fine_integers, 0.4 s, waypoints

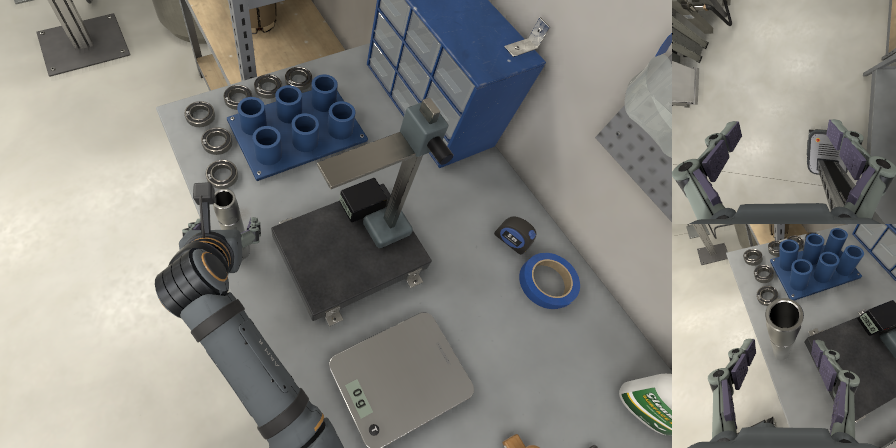R 537 -386 169, 63 -30 -72, -40 -91 3, 75. L 424 345 467, 41 15 -90, 8 -99 -13, 106. Camera 171 -359 839, 39 -26 -88, -44 -89 6
53673,-38552,16851,26990,-5554,10888,7502,42430,34528,46725,-29302,-718,-6337,10600

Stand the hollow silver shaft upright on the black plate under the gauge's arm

56344,-39470,12833,27064,-5675,11187,7503,42463,34438,46736,-29302,-714,-6348,10599
